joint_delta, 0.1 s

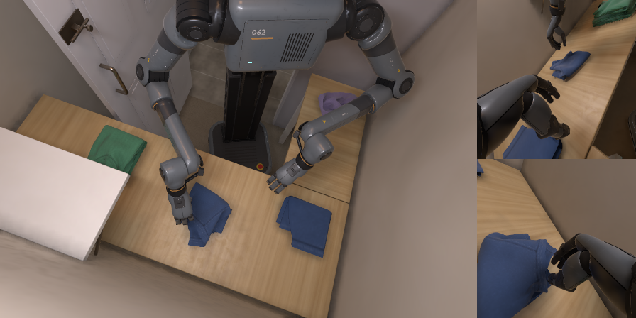R joints -10 36 -18 107 17 -51 22, 487 -313 902, -2 -2 -100, 100 7 -2, 19, tips 17 29 123, 25 65 124, 6 65 124, -14 65 121. L joints 18 51 -63 123 29 -46 18, 403 43 945, -2 -2 -100, -56 83 0, 59, tips 17 -9 124, 27 -84 125, 6 -85 125, -16 -85 121. Torso joints 835. Base. Camera 634 -217 1887, -32 11 -94, 11 99 8

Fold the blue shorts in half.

R491559489493598560418509t500495500i500504500m500505500r500504500 L500500500500500500500499t500500500i500500500m500500500r500500500 B500500500
